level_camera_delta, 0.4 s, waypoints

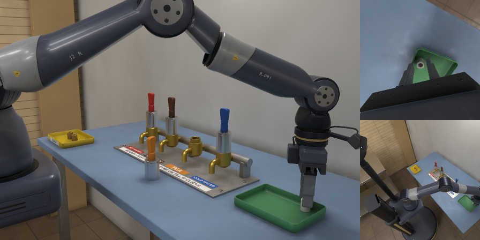R 271 325 680, -1 100 -1, -23 -1 -97, 34. Base. Camera 360, 0 22 97, 100 0 0

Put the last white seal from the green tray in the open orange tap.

R500500500500500500482 B500500499
